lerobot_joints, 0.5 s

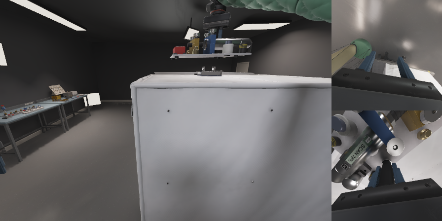R joints 138 23 -116 54 -52 112 -124, 856 -230 997, 0 0 -100, 46 89 0, 30. L joints 100 97 -88 118 94 -100 -65, 528 638 509, 0 0 -100, 100 6 0, 62. Torso joints 938. Base. Head 0 17. Camera 161 5 885, 95 0 -30, 0 -100 0
{"right_j1.pos": 138.1, "right_j2.pos": 23.1, "right_j3.pos": -115.7, "right_j4.pos": 53.7, "right_j5.pos": -52.2, "right_j6.pos": 112.0, "right_j7.pos": -124.3, "right_grip.pos": 28, "left_j1.pos": 100.0, "left_j2.pos": 96.6, "left_j3.pos": -88.3, "left_j4.pos": 118.2, "left_j5.pos": 94.4, "left_j6.pos": -100.3, "left_j7.pos": -64.7, "left_grip.pos": 56, "t1.pos": 937.6, "forward.pos": 0.0, "left.pos": 0.0, "turn_left.pos": 0.0, "pan.pos": 0.1, "tilt.pos": 17.2}

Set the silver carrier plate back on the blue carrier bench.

{"right_j1.pos": 137.3, "right_j2.pos": 22.0, "right_j3.pos": -115.1, "right_j4.pos": 50.1, "right_j5.pos": -49.8, "right_j6.pos": 115.3, "right_j7.pos": -124.7, "right_grip.pos": 0, "left_j1.pos": 100.0, "left_j2.pos": 96.7, "left_j3.pos": -88.3, "left_j4.pos": 118.3, "left_j5.pos": 94.4, "left_j6.pos": -100.2, "left_j7.pos": -64.7, "left_grip.pos": 56, "t1.pos": 938.5, "forward.pos": 0.0, "left.pos": 0.0, "turn_left.pos": 0.0, "pan.pos": 0.1, "tilt.pos": 17.2}
